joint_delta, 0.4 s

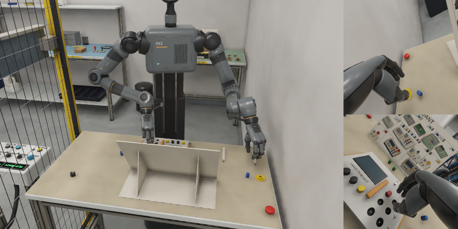R joints -12 50 -59 128 -24 -64 77, 329 -134 75, 0 0 -100, 100 0 0, 25, tips 17 26 123, 25 68 125, 6 68 125, -13 40 67. L joints 9 25 -11 97 8 -68 33, 595 327 139, 0 0 -100, -97 -26 0, 35, tips 17 -21 123, 26 -72 125, 6 -72 125, -13 -40 66. Torso joints 814. Camera 1590 -121 863, -89 7 -45, 8 100 0

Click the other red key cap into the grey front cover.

R413631567527490607560508t500496500i500504500m500504500r500500500 L501500500500500499500499t500500500i500500500m500501500r500500500 T499
